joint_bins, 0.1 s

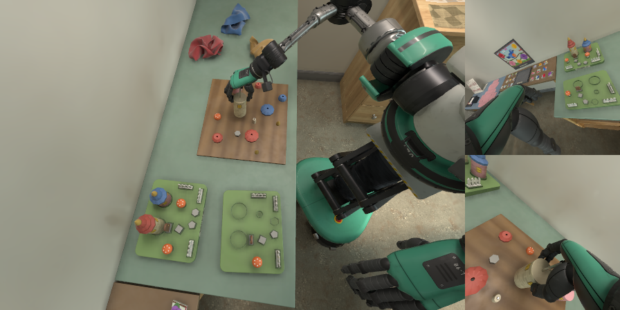R joints 113 103 -105 126 56 -66 56, 444 -446 122, 0 0 -100, 89 -45 0, 45, tips 15 16 124, 24 76 125, 6 76 125, -10 40 62, -21 39 56. L joints 100 47 -45 123 75 -115 62, 438 152 361, 0 0 -100, -100 0 0, 96, tips 15 12 123, 21 -106 124, 4 -106 125, -13 -107 122, -28 -104 102. Torso joints 186. Base. Camera 655 30 797, -12 -37 -92, -92 39 -3

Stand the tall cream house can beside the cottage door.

129 116 131 124 132 126 128 80 128 128 128 128 128 128 128 128 128 128 128 127 128 128 128 128 128 128 128 128 128 128 255 128 128 128 128 128 128 128 128 128 128 128 128 128 128 128 128 128 128 128
